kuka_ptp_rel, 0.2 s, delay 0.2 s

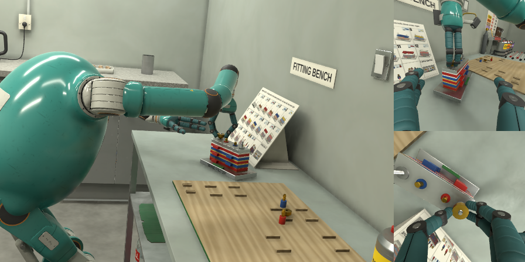R joints 109 36 -53 62 77 -105 -83, 630 -84 130, 0 0 -100, -64 76 0, 21, tips 0 -19 145, 12 19 146, -12 19 147. L joints 72 65 -59 111 15 4 144, 556 10 129, 42 -90 -9, -91 -42 0, 126, tips 0 75 145, 12 -74 147, -12 -74 147. Torso joints 370. Base. Camera -487 -1551 583, 55 80 -24, 84 -54 11

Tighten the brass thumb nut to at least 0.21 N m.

R: PTP_REL {A1 0.12, A2 -0.18, A3 -0.07, A4 -0.42, A5 -0.04, A6 0.07, A7 -0.19}
R: GRIP(28.4)
R: SET_thumb({thumb_x 0.0, thumb_y -4.5, thumb_z 0.5})
R: SET_index({index_x 0.0, index_y 5.1, index_z 0.4})
R: SET_middle({middle_x 0.0, middle_y 4.3, middle_z 0.3})
L: PTP_REL {A1 0.04, A2 -0.02, A3 -0.04, A4 -0.07, A5 0.01, A6 0.04, A7 0.01}
